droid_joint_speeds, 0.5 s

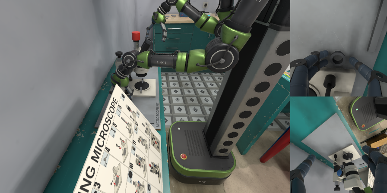R joints 20 -20 140 9 -77 -162, 392 -264 1021, 17 30 -94, -87 49 0, 109, tips 0 -64 146, 12 62 147, -12 63 147. L joints -14 7 81 -12 -49 -161, 560 121 810, 0 0 -100, 100 1 0, 48, tips 0 33 145, 12 -32 146, -12 -32 146. Torso joints 714. Base. Camera 394 696 1279, 6 -78 -62, -100 -6 -2

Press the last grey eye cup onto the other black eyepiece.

[0.00, 0.00, 0.00, 0.00, 0.00, 0.00, 0.13, 0.000, 0.000, 0.000, 0.000, 0.000, 0.000, 0.000, 0.000, 0.000, 0.00, 0.00, 0.00, 0.00, 0.00, 0.00, 0.82, 0.000, -0.024, 0.000, 0.000, 0.026, 0.000, 0.000, 0.025, 0.000, 0.000, 0.000, 0.000, 0.000]
